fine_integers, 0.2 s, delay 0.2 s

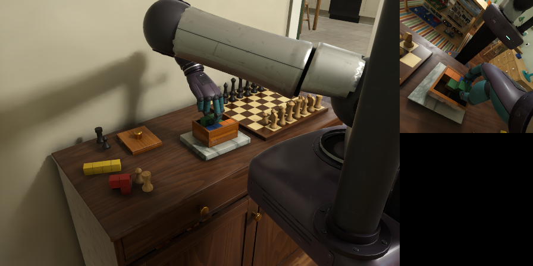R 523 35 94, -1 -1 -100, -99 -16 1, 19, tips 15 29 124, 24 63 125, 6 62 125, -10 43 56, -22 41 51. Base. Camera -211 449 537, 77 -39 -51, -46 -89 -1
52313,3459,9354,23788,-20293,22,1879,1519,2894,12434,2369,6299,12515,631,6246,12543,-1001,4316,5572,-2178,4140,5104,0,0,0

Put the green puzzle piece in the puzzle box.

52237,3646,9058,23783,-20292,4,399,1626,4350,12026,2265,5715,12355,590,5546,12292,-995,4280,5583,-2130,4120,5129,-16,-8,-1
